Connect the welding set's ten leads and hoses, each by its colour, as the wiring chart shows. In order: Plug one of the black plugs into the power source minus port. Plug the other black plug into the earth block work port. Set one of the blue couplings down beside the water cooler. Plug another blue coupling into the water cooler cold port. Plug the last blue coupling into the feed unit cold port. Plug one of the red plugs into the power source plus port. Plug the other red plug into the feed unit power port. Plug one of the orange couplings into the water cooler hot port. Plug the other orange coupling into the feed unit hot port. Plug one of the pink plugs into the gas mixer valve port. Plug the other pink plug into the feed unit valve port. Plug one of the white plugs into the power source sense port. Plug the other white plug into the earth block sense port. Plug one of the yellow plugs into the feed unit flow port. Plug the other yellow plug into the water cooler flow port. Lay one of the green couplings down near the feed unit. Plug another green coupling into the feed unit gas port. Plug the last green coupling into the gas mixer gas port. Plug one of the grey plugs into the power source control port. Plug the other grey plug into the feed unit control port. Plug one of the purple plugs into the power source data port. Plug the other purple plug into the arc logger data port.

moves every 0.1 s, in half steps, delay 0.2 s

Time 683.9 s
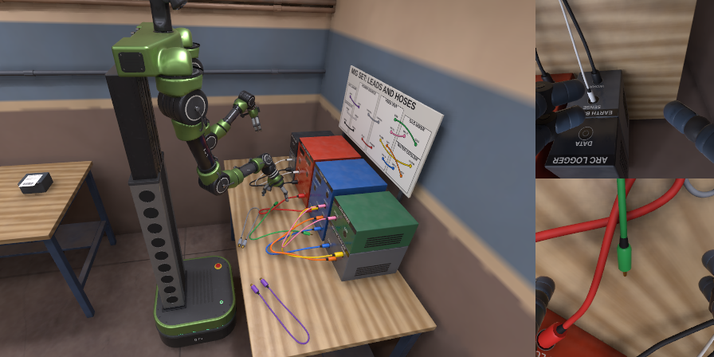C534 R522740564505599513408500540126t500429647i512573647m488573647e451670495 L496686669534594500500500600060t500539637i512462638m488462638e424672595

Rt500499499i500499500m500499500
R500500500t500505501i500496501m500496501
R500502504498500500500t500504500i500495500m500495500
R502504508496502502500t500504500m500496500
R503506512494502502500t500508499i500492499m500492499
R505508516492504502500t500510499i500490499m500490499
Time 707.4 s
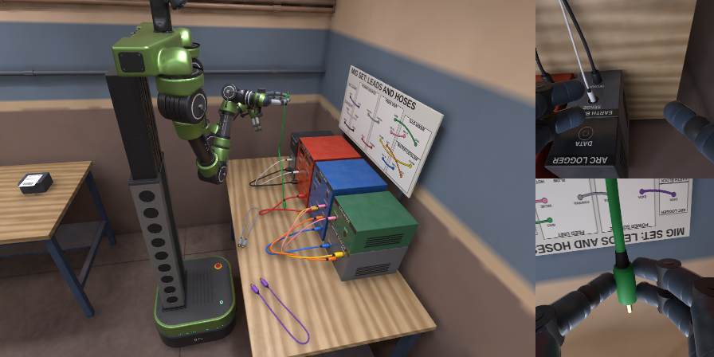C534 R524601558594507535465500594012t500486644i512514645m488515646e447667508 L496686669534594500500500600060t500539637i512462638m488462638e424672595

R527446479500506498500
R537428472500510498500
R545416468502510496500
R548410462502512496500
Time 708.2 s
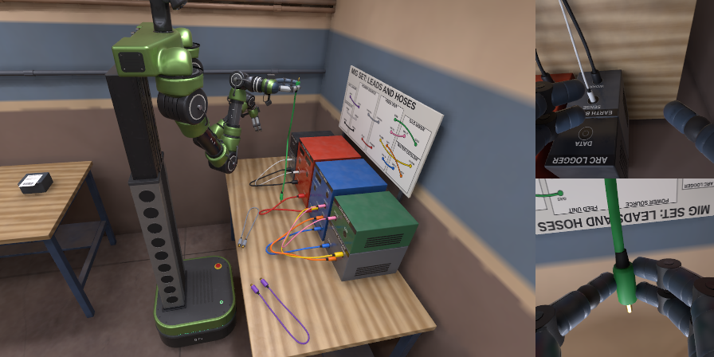C534 R536581551596505527473500596012t500486644i512514645m488515646e461656522 L496686669534594500500500600060t500539637i512462638m488462638e424672595

R543430418500510496500
R542438410500510496500
R540442406502508496500
R540448404502508496500
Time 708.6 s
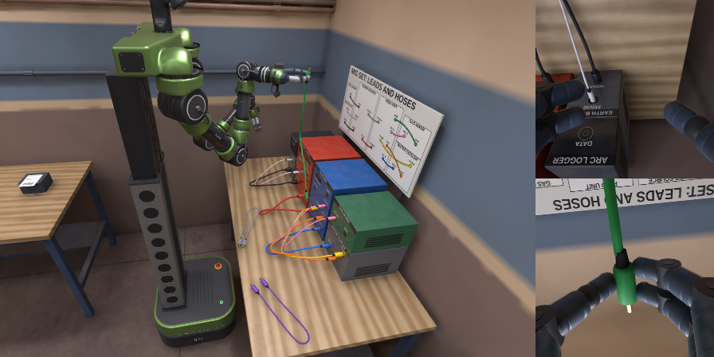C534 R544570539598503522478500598012t500486644i512514645m488515646e472650525 L496686669534594500500500600060t500539637i512462638m488462638e424672595

R538450402502508496500
R536454400
R534458398500506498500
R532462395
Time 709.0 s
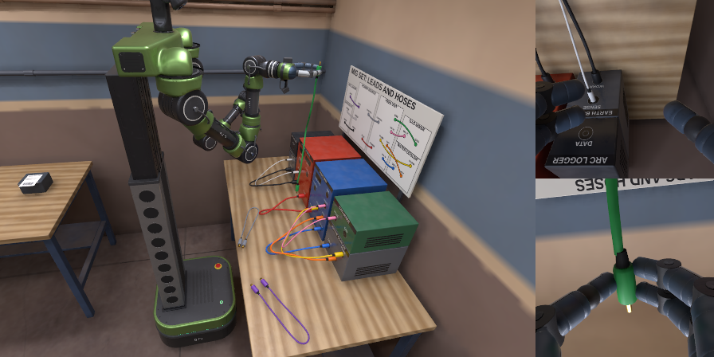C534 R551561525598501517483500598012t500486644i512514645m488515646e483645521 L496686669535594500500500600060t500539637i512462638m488462638e424673595

R529470393
R527478389500502498500
R523486387
R521492387500500498500
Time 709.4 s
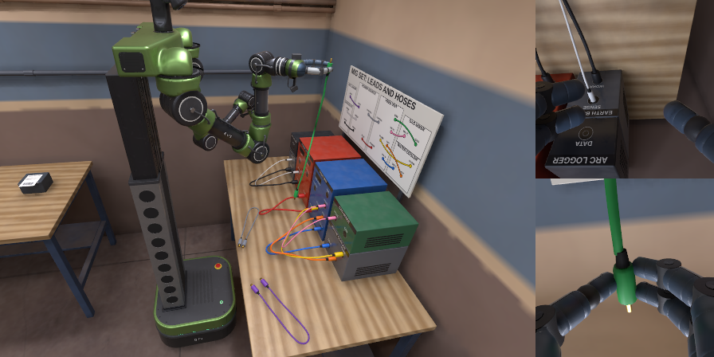C534 R556556508599501516484500599012t500486644i512514645m488515646e495641512 L496686669535594500500500600060t500539637i512462638m488462638e424672595

R519496385
R519498385500498500500
R519500385500496500500
R519500385
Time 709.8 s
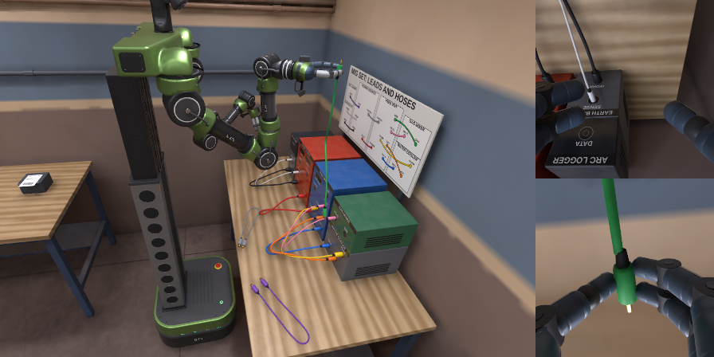C534 R561555491599500516484500599012t500486644i512514645m488515646e502641497 L496686669535594500500500600060t500539637i512462638m488462638e424673595

R519500385500496500500
R517500385
R517500385
R517502385500496500500
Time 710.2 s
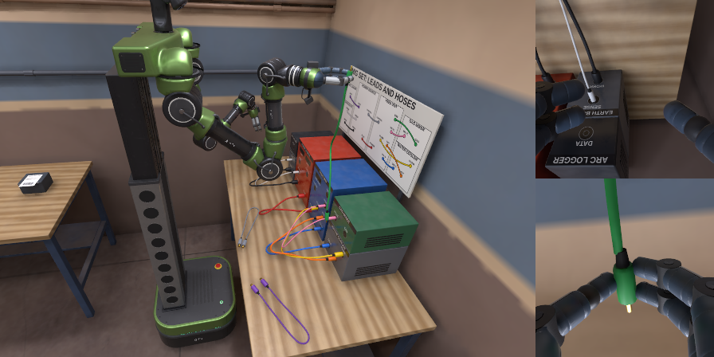C534 R564555473598500518482500598012t500486644i512514645m488515646e506641478 L496686669535594500500500600060t500539637i512462638m488462638e424673595

R517506385
R517516387502494500500
R515528391500494500500
R514546399500492500500
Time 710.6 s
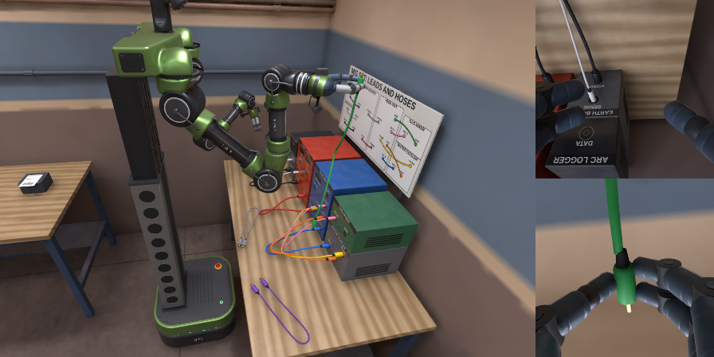C534 R568556455598500519481500598012t500486644i512514645m488515646e504642460 L496686669535594500500500600060t500539637i512462638m488462638e424672595

R510560407500490500500
R507574420502490498500
R505584428502490498500
R503592438500488498500
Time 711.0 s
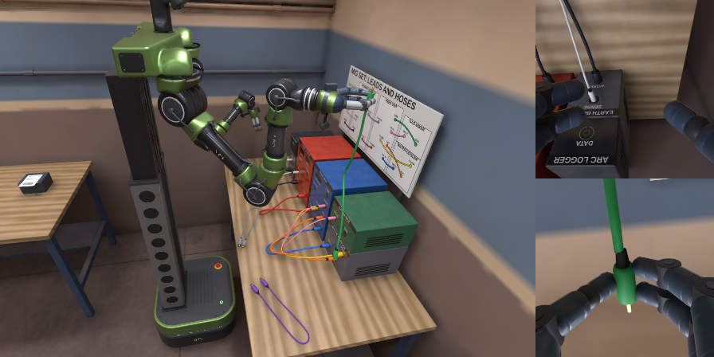C534 R571563439597500524476500597012t500486644i512514645m488515646e494648448 L496686669534594500500500600060t500539637i512462638m488462638e424672595

R504596444500488500500
R500600450500488500500
R498604456500490500500
R497608466500492500500
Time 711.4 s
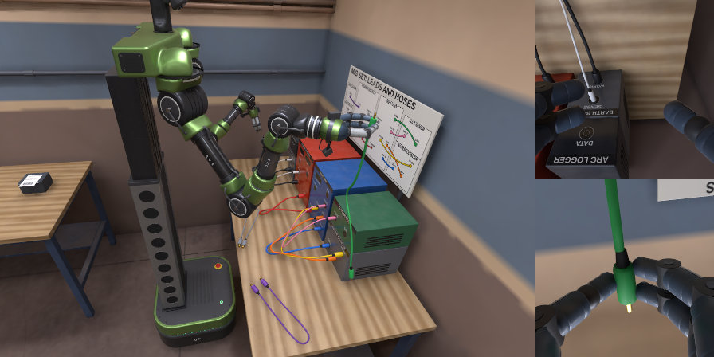C534 R572578429595500530470500595012t500486644i512514645m488515646e481657446 L496686669534594500500500600060t500539637i512462638m488462638e424672595

R497608476500492502500
R495602486
R496590492500496502500t500510496m500493498
R496570496
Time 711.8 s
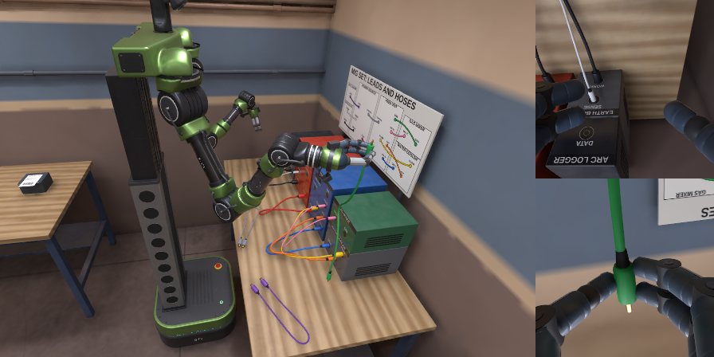C534 R572595424594501535465500594012t500486644i512514645m488515646e469664450 L496686669534594500500500600060t500539637i512462638m488462638e424672595

R496548498498498500500
R496526500
R496512500
hold
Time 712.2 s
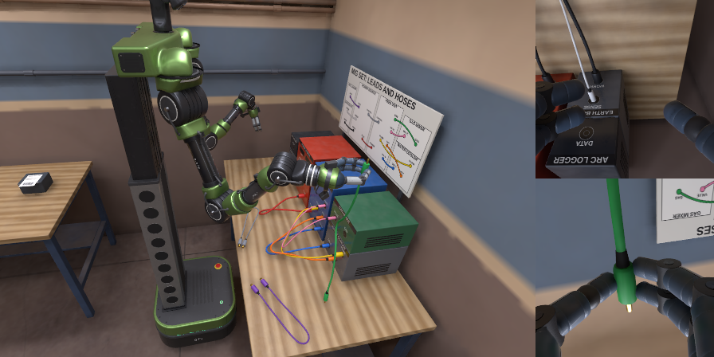C534 R572606423593501537463500593012t500486644i512514645m488515646e463667453 L496686669534594500500500600060t500539637i512462638m488462638e424672595

hold
hold
hold
hold
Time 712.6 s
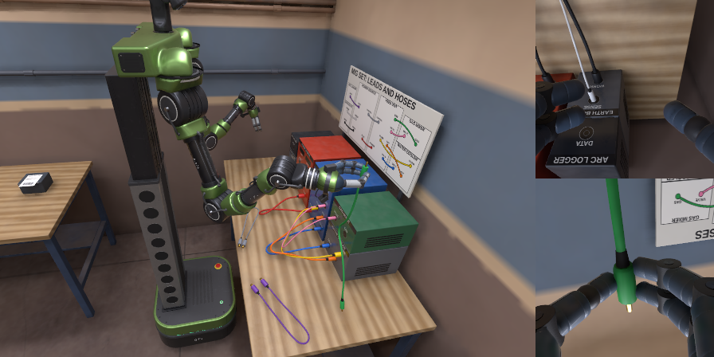C534 R572608423593501537463501593012t500486644i512514645m488515646e463667454 L496686669534594500500500600060t500539637i512462638m488462638e424672595

hold
R496498502
hold
hold
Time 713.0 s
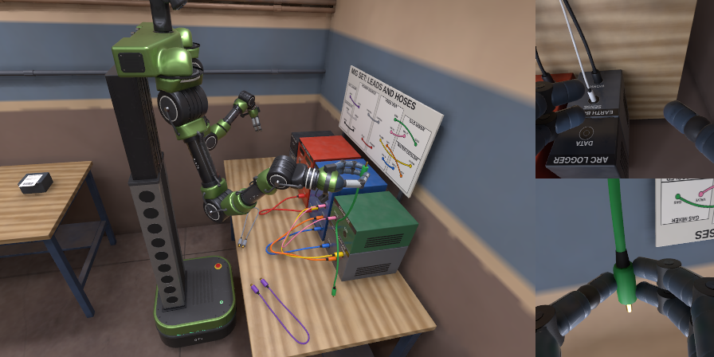C534 R572608423593502537463501593012t500486644i512514645m488515646e463667454 L496686669534594500500500600060t500539637i512462638m488462638e424672595

hold
hold
R496498500
hold
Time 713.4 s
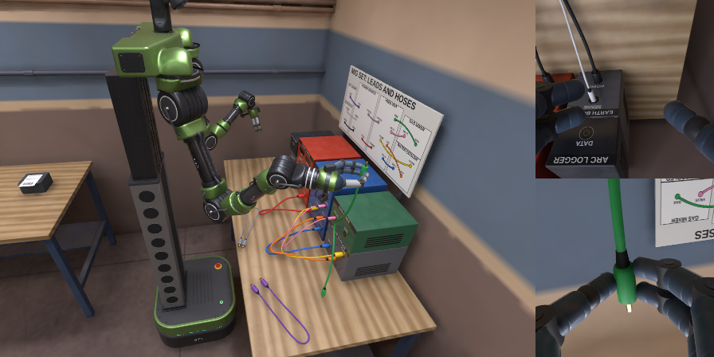C534 R572608423593502537463501593012t500486644i512514645m488515646e463667454 L496686669534594500500500600060t500539637i512462638m488462638e424672595

hold
hold
hold
hold
